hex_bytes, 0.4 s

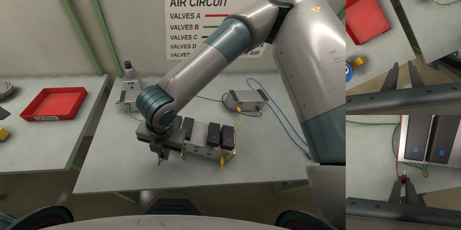R -33 455 184, 0 100 0, 96 0 -28, 12. L -470 262 222, 0 100 0, 97 0 -25, 29. Base. Camera 1320, 0 77 63, 100 0 0

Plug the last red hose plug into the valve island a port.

88F8338A17F580D7EDFFF800800800800800800C50800800800
